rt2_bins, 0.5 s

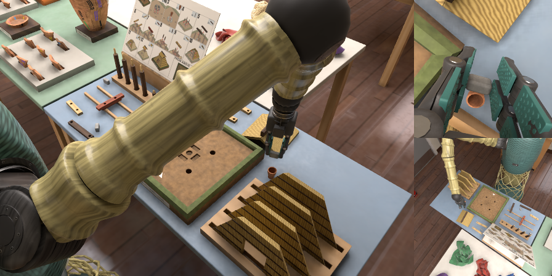R 725 -401 44, 1 0 -100, 23 -97 0, 29. Base. Camera -41 -617 877, 59 37 -72, 53 -85 0

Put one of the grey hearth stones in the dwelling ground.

0 95 214 143 129 129 89 211 128 128 128
